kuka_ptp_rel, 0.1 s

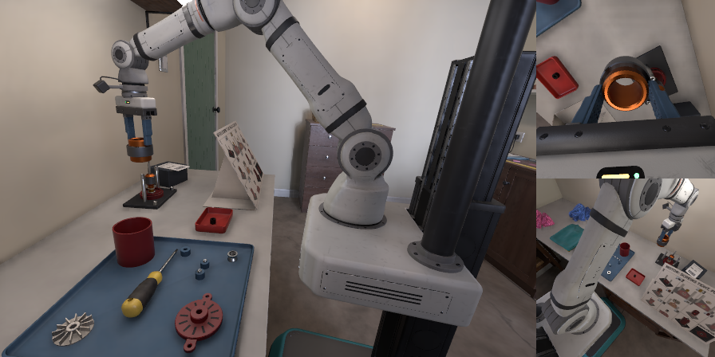R joints 2 37 76 0 67 -79, 684 -23 1020, 0 0 -100, 98 -22 0, 58. Torso joints 484. Base. Camera 156 613 1164, 19 -93 -31, -97 -22 6

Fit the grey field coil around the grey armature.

PTP_REL {A1 1.44, A2 1.66, A3 -2.95, A4 0.01, A5 1.29, A6 -1.45}
GRIP(48.1)
